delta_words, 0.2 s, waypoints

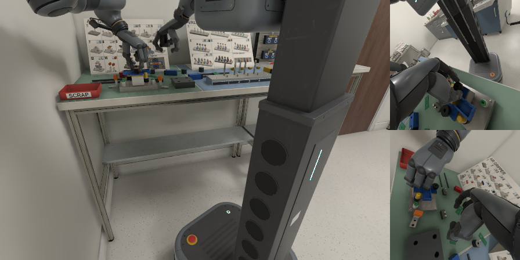R -119 117 917, -1 100 0, -92 -1 40, 21, tips 17 21 108, 26 72 109, 6 44 75, -13 40 67. L -229 160 810, 1 100 0, -96 1 28, 10, tips 17 -28 123, 25 -65 125, 6 -44 75, -13 -40 67. Base. Camera 1104, 0 48 88, 100 -1 0

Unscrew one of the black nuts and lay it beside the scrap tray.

R left 1 near 1 close 1t500501500i500500500m500500500r500500500 L left 2 near 1 tipnear 1 ccw 24 close 10t501486496i499514496m500500497r500500497 B500500500
